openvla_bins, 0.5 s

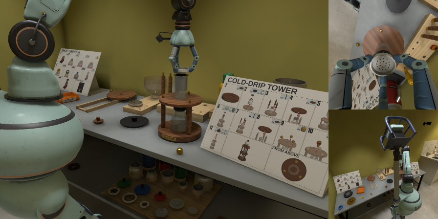R 69 -164 1017, 0 94 34, 64 -25 72, 54, tips 0 -35 146, 30 17 146, -30 17 146. Base. Camera 473, 0 -94 -34

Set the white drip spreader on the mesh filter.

128 132 130 128 128 128 70 128 128 128 128 128 128 128 128 128 128 128 128
